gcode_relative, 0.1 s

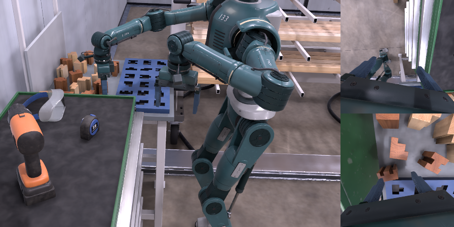R 569 -59 86, 0 0 -100, 16 -99 0, 74. L 301 340 233, 0 0 -100, 94 -34 0, 110. Base. Camera 408 1358 825, -7 -85 -52, -100 6 4

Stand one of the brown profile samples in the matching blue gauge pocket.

G4 P0
